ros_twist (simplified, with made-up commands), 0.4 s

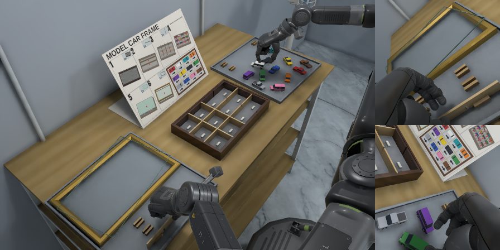R 460 -434 95, 0 0 -100, 90 43 0, 15, tips 15 25 124, 16 68 125, 6 44 74, -10 40 66, -22 39 59. L 422 335 56, 0 0 -100, -99 11 0, 16, tips 15 -31 125, 23 -62 125, 6 -62 126, -10 -41 66, -22 -39 59. Base. Camera 129 701 868, 38 -60 -71, -85 -52 -1

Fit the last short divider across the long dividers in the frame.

right_twist: {linear: {x: 0.000, y: 0.000, z: 0.000}, angular: {x: 0.00, y: 0.00, z: 0.00}}
right_gripper: {position: 0.015}
right_thumb: {thumb_x: 0.000, thumb_y: 0.000, thumb_z: 0.000}
right_index: {index_x: 0.000, index_y: 0.000, index_z: 0.000}
right_middle: {middle_x: 0.000, middle_y: 0.000, middle_z: 0.000}
right_ring: {ring_x: 0.000, ring_y: 0.000, ring_z: 0.000}
right_little: {little_x: 0.000, little_y: 0.000, little_z: 0.000}
left_twist: {linear: {x: 0.000, y: 0.000, z: -0.003}, angular: {x: 0.00, y: 0.00, z: 0.00}}
left_gripper: {position: 0.016}
left_thumb: {thumb_x: 0.000, thumb_y: 0.000, thumb_z: 0.000}
left_index: {index_x: 0.000, index_y: 0.000, index_z: 0.000}
left_middle: {middle_x: 0.000, middle_y: 0.000, middle_z: 0.000}
left_ring: {ring_x: 0.000, ring_y: 0.000, ring_z: 0.000}
left_little: {little_x: 0.000, little_y: 0.000, little_z: 0.000}
cmd_vel: {linear: {x: 0.000, y: 0.000}, angular: {z: 0.000}}
